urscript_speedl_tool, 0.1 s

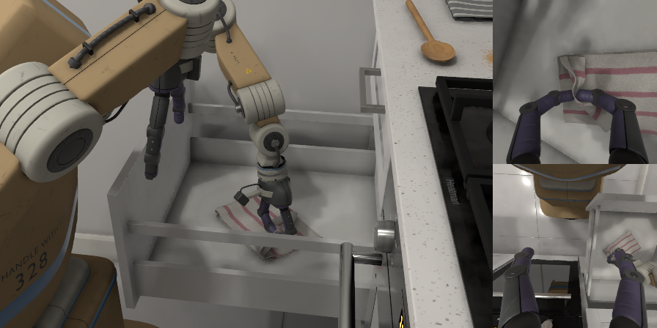R -114 411 691, -12 99 2, 15 0 99, 126, tips 0 -74 146, 0 74 147. L 65 782 909, 10 99 -13, -53 16 83, 0, tips 0 10 130, 0 -7 130. Camera 1245, 0 55 84, 100 0 0

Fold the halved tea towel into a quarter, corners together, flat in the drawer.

speedl(in_tool([0.000, 0.000, 0.000, 0.00, 0.00, 0.00]), a=5) # right
rq_move(0) # right
set_thumb([0.000, 0.000, 0.000]) # right
set_index([0.000, 0.000, 0.000]) # right
speedl(in_tool([-0.004, -0.013, 0.042, 0.00, 0.00, 0.00]), a=5) # left
rq_move(255) # left
set_thumb([0.000, 0.000, 0.000]) # left
set_index([0.000, 0.000, 0.000]) # left
